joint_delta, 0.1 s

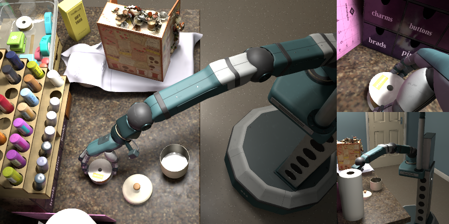R joints -72 63 37 33 37, 292 802 31, -26 36 -90, 73 68 5, 65, tips 15 7 125, 21 87 126, 4 88 125. Torso joints 538. Camera -120 896 1157, 33 -30 -90, -68 -73 -1

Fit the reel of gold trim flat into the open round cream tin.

R498454547499498485t500513499i499492500m500495500
